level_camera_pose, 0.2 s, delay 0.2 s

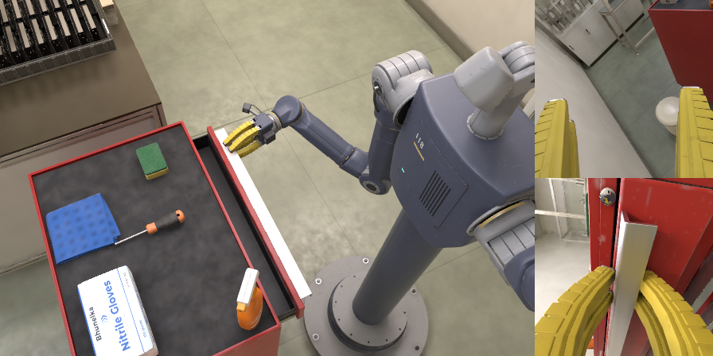R -104 1178 828, -81 9 -59, 7 100 6, 20. L 420 890 -57, -92 39 -10, 9 43 90, 110. Camera 2095, 1 85 53, 100 -1 0
R474794457419509441507600506020 L605722236408539490509543590110

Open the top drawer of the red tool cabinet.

R496795467420511441509599506000
